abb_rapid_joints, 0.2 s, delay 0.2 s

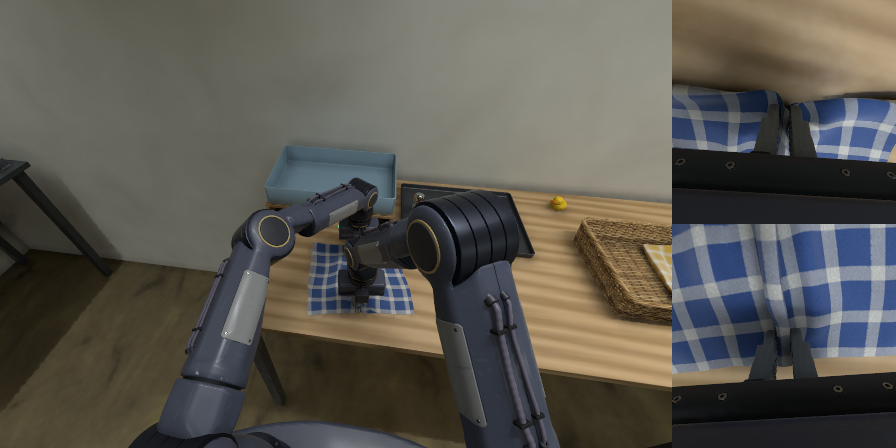R joints -38 60 -18 92 -6 36 25, 473 9 15, 5 0 -100, 13 -99 0, 13. L joints -5 81 31 39 -53 75 40, 649 31 14, 0 0 -100, 12 -99 0, 9. Torso joints 568. Base. Head 8 45. Camera 53 12 724, 70 10 -71, 14 -99 0
T_ROB_R: MoveAbsJ [-38.1,59.8,-18.1,92.1,-5.8,36.2,24.6], vmax, fine, tool0;
T_ROB_R: g_MoveTo 13.1;
T_ROB_L: MoveAbsJ [-4.8,81.1,31.2,39.5,-52.8,75.1,39.6], vmax, fine, tool0;
T_ROB_L: g_MoveTo 9.3;
Set_torso [568.1];
Set_base [0.0,0.0,0.0];
Set_head [8.1,45.0];

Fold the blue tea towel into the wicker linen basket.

T_ROB_R: MoveAbsJ [-37.9,60.1,-18.1,92.5,-5.8,35.3,24.5], vmax, fine, tool0;
T_ROB_R: g_MoveTo 3.2;
T_ROB_L: MoveAbsJ [-4.7,81.4,31.1,39.3,-52.8,74.9,39.4], vmax, fine, tool0;
T_ROB_L: g_MoveTo 4.1;
